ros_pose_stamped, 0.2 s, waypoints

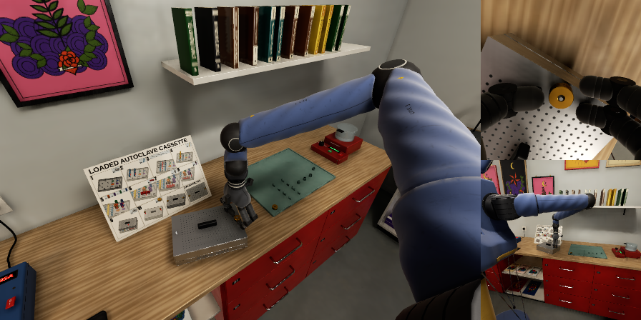R 649 -265 69, -1 0 -100, -94 -34 1, 32, tips 0 -28 158, 15 27 160, -15 27 160. Base. Camera 136 -44 756, 74 -34 -59, -42 -91 0
pose: {position: {x: 0.6487, y: -0.2648, z: 0.0693}, orientation: {x: 0.819, y: -0.574, z: -0.002, w: 0.002}}
gripper: {position: 0.0320}
thumb: {thumb_x: 0.0000, thumb_y: -0.0278, thumb_z: 0.1584}
index: {index_x: 0.0152, index_y: 0.0268, index_z: 0.1604}
middle: {middle_x: -0.0152, middle_y: 0.0266, middle_z: 0.1605}
base: {forward: 0.0000, left: 0.0000, turn_left: 0.000}

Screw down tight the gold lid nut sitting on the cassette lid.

pose: {position: {x: 0.6487, y: -0.2649, z: 0.0701}, orientation: {x: 0.924, y: -0.382, z: -0.002, w: 0.003}}
gripper: {position: 0.0326}
thumb: {thumb_x: 0.0000, thumb_y: -0.0281, thumb_z: 0.1585}
index: {index_x: 0.0152, index_y: 0.0272, index_z: 0.1603}
middle: {middle_x: -0.0152, middle_y: 0.0267, middle_z: 0.1604}
